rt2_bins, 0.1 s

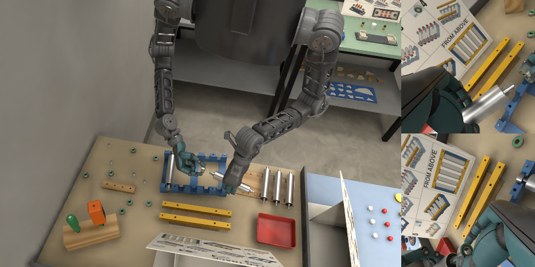R 326 -29 168, 13 99 -3, 60 -11 -79, 11, tips 16 28 124, 15 64 126, 7 44 66, -10 42 59. L 339 93 168, -28 3 -96, -95 16 28, 26, tips 15 -27 124, 21 -68 125, 4 -68 125, -12 -68 122. Base. Camera 981 113 1211, -61 -15 -78, -30 95 6

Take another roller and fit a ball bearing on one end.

0 128 131 128 129 128 127 255 128 128 128 128 128 128 128 128 128 128 128 128 128 128 128 128 128 128 225 128 128 128 128 128 128 128 128 128 128 128 128 128 128 128
